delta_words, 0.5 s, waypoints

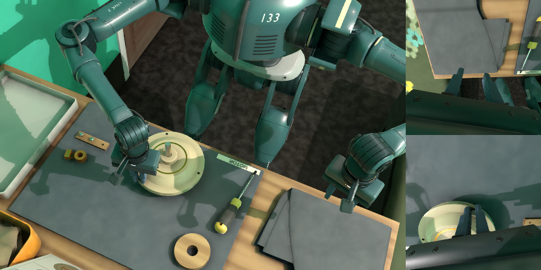R -125 1031 544, 0 100 0, -97 0 22, 10. L 346 913 432, 0 100 0, -77 0 64, 40. Base. Camera 1104, 3 83 55, 100 -4 0

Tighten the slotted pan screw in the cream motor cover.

R left 3 down 1 away 4 cw 66 close 3 L right 0
